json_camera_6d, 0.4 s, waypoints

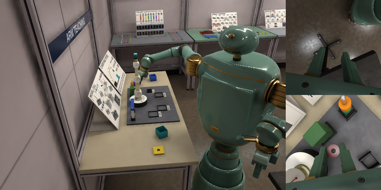R -34 -95 1714, -33 82 47, 46 -30 84, 23. L 441 293 813, 5 86 50, 63 -42 66, 33. Base. Camera 1727, -5 -87 -50
{"right": {"position": [-0.034, -0.095, 1.714], "rotation": [-0.826, -0.491, 0.276, 0.458, -0.300, 0.837], "gripper": 0.023}, "left": {"position": [0.441, 0.293, 0.813], "rotation": [-0.776, -0.281, 0.564, 0.628, -0.416, 0.657], "gripper": 0.033}, "base": [0.000, 0.000, 0.000]}

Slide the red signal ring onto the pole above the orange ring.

{"right": {"position": [-0.089, -0.159, 1.753], "rotation": [-0.912, -0.366, -0.185, 0.008, -0.467, 0.884], "gripper": 0.018}, "left": {"position": [0.440, 0.293, 0.812], "rotation": [-0.778, -0.292, 0.556, 0.627, -0.420, 0.656], "gripper": 0.033}, "base": [0.000, 0.000, 0.000]}
